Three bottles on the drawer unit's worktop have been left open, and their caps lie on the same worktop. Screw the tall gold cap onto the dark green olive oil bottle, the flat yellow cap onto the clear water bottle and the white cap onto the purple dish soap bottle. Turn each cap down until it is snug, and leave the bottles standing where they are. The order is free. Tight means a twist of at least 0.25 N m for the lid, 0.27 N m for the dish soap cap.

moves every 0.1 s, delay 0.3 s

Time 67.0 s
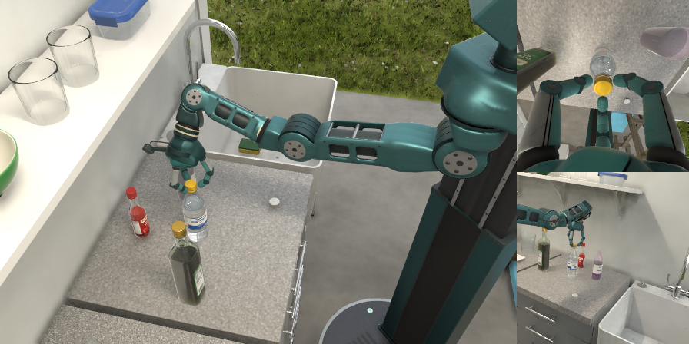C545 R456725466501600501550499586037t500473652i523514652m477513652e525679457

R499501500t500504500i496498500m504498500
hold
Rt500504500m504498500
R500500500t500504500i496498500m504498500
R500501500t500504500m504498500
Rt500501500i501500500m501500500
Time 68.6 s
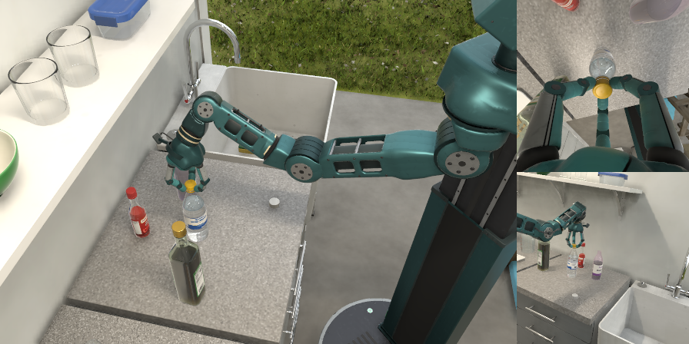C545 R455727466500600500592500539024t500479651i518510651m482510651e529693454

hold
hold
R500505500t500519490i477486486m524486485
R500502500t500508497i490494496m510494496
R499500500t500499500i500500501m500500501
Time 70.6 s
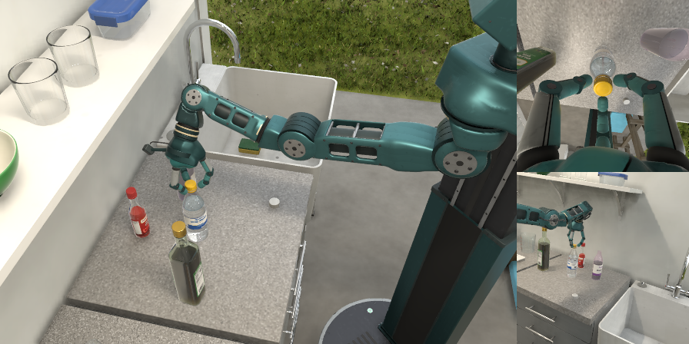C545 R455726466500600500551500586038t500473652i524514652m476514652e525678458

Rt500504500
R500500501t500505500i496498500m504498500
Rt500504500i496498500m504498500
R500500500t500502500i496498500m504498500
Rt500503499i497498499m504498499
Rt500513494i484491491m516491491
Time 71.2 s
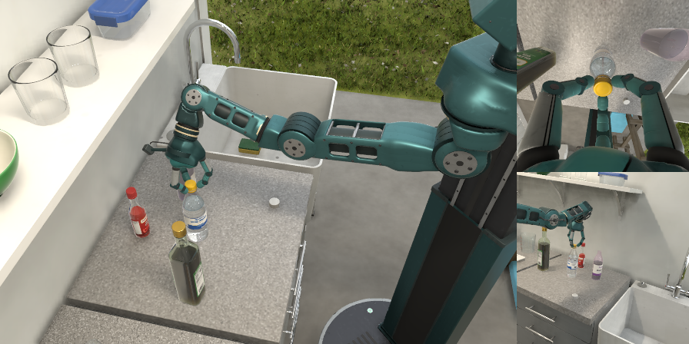C545 R455726466500600500551500586031t500476652i520512652m480512652e525678458

Rt500523488i473485482m527484482
Rt500526485i469482477m531482477
Rt500525486i470482478
Rt500524487
Rm530483479
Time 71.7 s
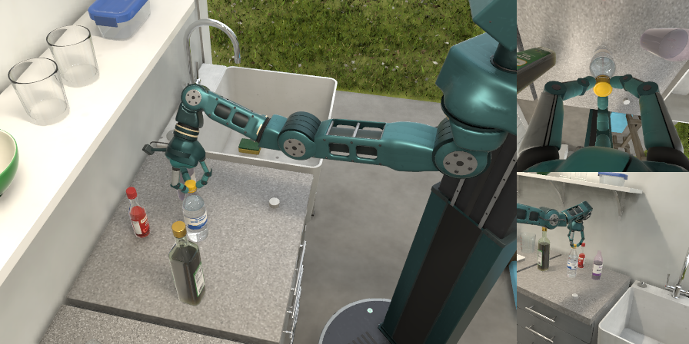C545 R455726466500600500551500586026t500479652i518510652m482510652e525678458

hold
R500500500
R500504500
R501508500500501500500
R501510500500513500500
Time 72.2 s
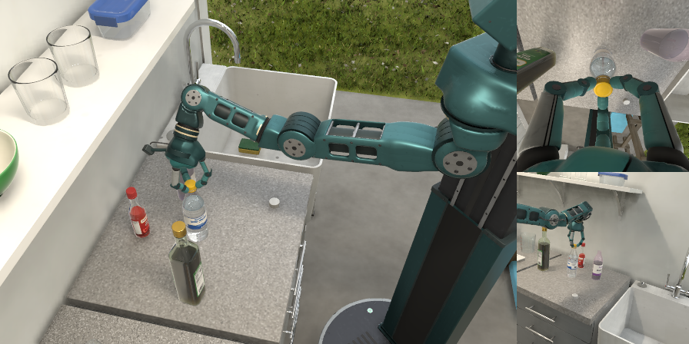C545 R455726466500600500551500586025t500480651i518510652m482510651e525678458

R500511501500529499500
R500511500500539499500
R500511500500545499500
R501511500500548498500
R501511500500549498500
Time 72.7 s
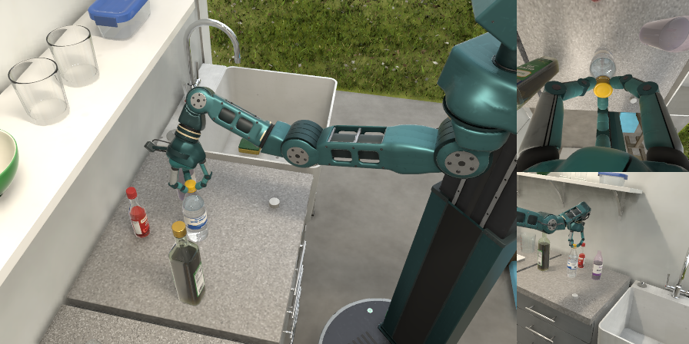C545 R455727466499600500567500574024t500480651i518510651m482510651e527685457

R500511500500542499500
R500511500500523499500
R501511500500508499500
hold
hold
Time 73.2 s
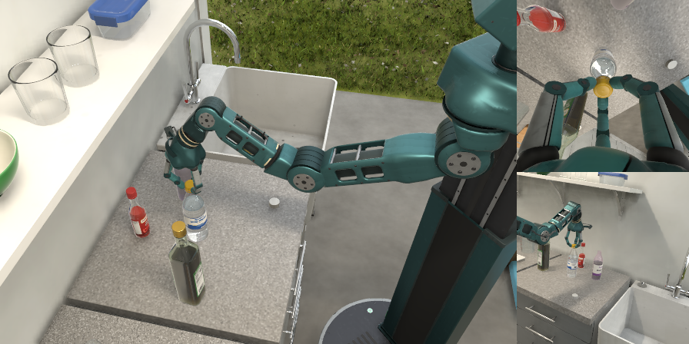C545 R455727466499600500600501501024t500480651i518510651m482510651e530698449

R500506500t500515493i481489490m519489489
R501502500t500503499i496498499m504498499
R500501500t500499500i501500500m499500500
R500500500t500499500
R501500500t500498500i501501500m499501500
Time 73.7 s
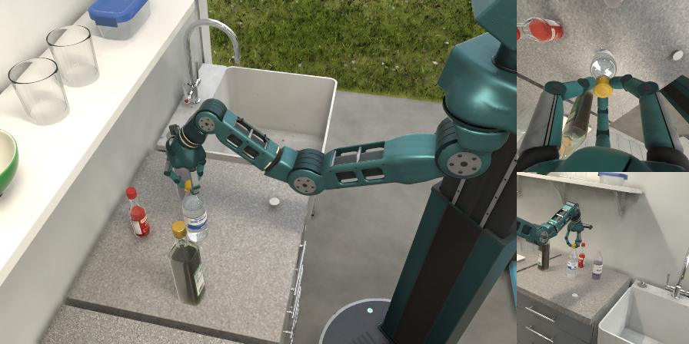C545 R455727466499600500600501494025t500480651i518510651m482510651e530698449

R501499500500496500500t500498500i501501500m499501500
R500499500500479499500t500497500i502501500m498501500
R500499500500462499500t500498499
R500499500500453500500
R500499500500452501500t500499500i501501500m499501500
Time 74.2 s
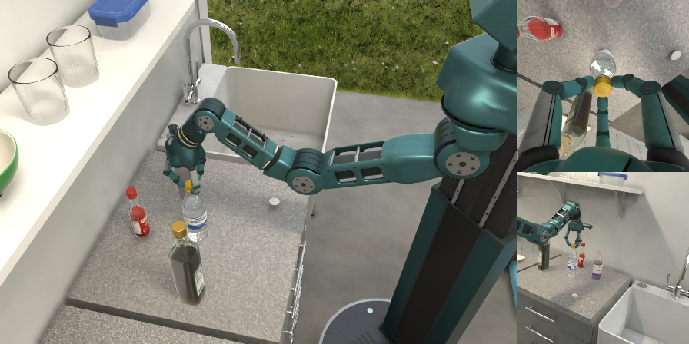C545 R455726466500600500600500496031t500476652i520512652m480512652e530698449

R500500501499454501500t500499501i502501500m498501500
R500500500499457500500t500498501
R500499500499470500500i502501501
R500499500500487500500
hold
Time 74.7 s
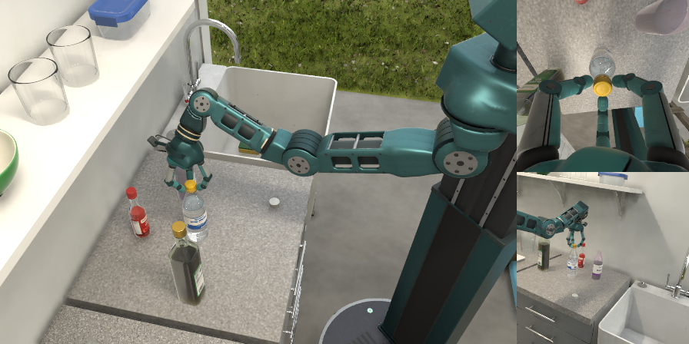C545 R455726466500600501572499570035t500474652i522513652m478513652e527687456

Rm499500500
Ri499499500m500500501
Rt500504501i495497500m503498501
R499501500
Rt500504500i495497500m505497500
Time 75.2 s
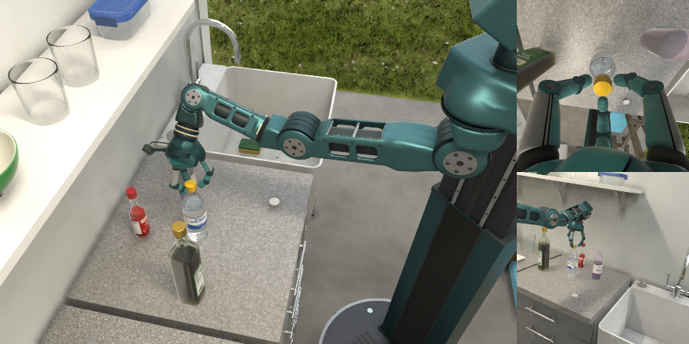C545 R455726466500600500550499586039t500472652i524514653m476514652e525677458

Rt500506500i495497500m505497500
Rt500506500i495497500m505497500
Rt500502500i497499499m503498499
Rt500511494i485491491m516491491
Rt500520489i473485482m528484482
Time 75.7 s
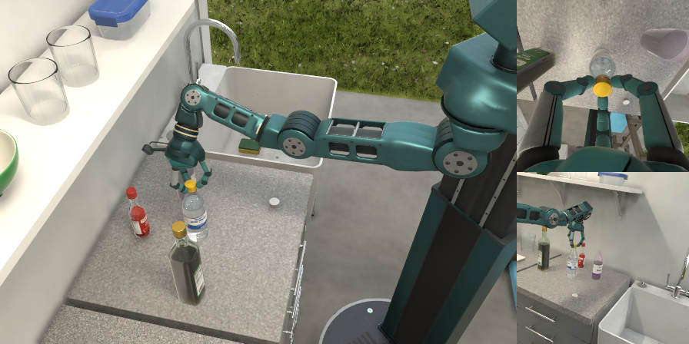C545 R455726466500600500550499586029t500478653i519511653m480512654e525677458

R500501500t500527484i467481475m533481475
Rt500526485i469482477m532482477
R501504500
R500508500t500525486i469482478
R500510499500511500500
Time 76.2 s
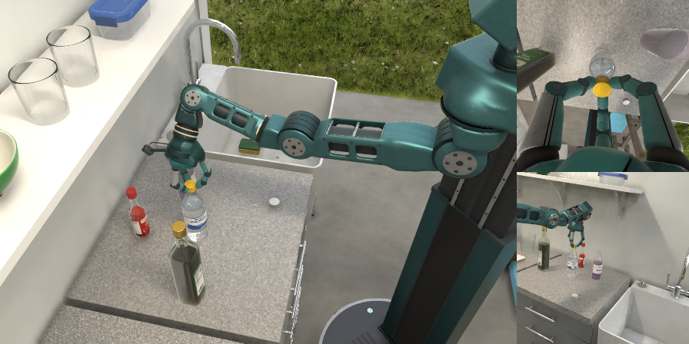C545 R455726466501600500550499586024t500479652i517510652m482510652e525677458

R500511499500527500500
R500511500500537499500
R500511500499543498500
R500511499499547499500
R500511499500549499500
